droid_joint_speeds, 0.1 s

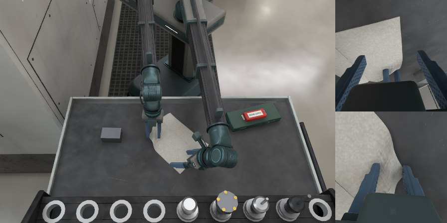R joints -50 224 224 -2 -78 9, 631 513 15, 15 14 -98, 66 -75 0, 35. L joints 49 229 230 31 -111 40, 641 682 58, 12 -59 -80, 98 -6 19, 80. Torso joints 570. Camera 970 926 996, -40 -39 -83, -70 71 0

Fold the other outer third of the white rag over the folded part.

[-0.01, 0.006, 0.006, 0.01, -0.01, 0.01, 0.69, 0.00, 0.000, 0.000, 0.00, 0.00, 0.00, 0.00, 0.000]
